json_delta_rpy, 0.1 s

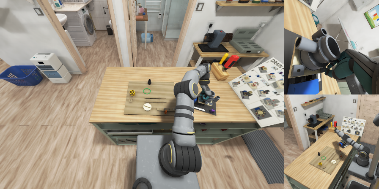R 416 -268 87, -15 16 -98, -91 -40 7, 0, tips 12 30 104, 14 48 105, 6 37 59. Base. Head 0 53. Camera 14 158 676, 60 0 -80, 0 -100 0

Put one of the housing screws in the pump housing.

{"arm": {"position": {"x": 0.0, "y": 0.2, "z": -1.1}}}
